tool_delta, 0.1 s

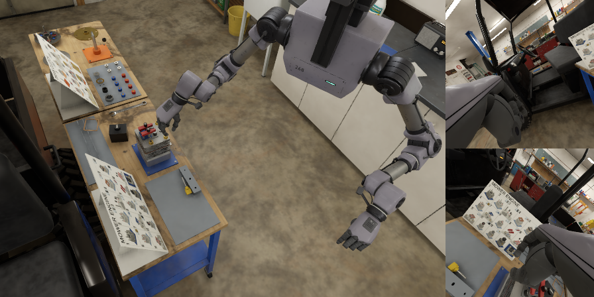R -133 953 827, 0 100 1, -80 0 -60, 10, tips 15 29 124, 22 64 125, 5 44 74, -11 40 66, -27 38 59. L 490 976 393, -30 94 -18, 61 34 71, 0, tips 21 -44 80, 20 -47 125, 5 -44 74, -11 -40 66, -27 -37 60. Base. Camera 1256, 7 78 62, 100 -9 0

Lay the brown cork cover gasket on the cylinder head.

R498500500500500500501t500500500i500499500m500500500r500500500l500500500 L501501501t500499500i500500500m500500500r500500500l500500500 B496472503
